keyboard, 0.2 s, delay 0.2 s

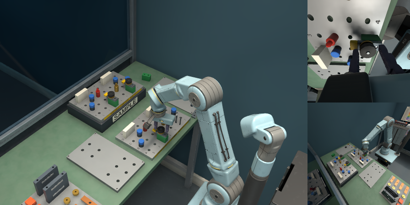R 56 1123 1118, 1 100 0, 94 0 -34, 44. Base. Camera 2070, 2 66 75, 100 -4 0

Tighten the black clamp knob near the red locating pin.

> d3 s8 q23
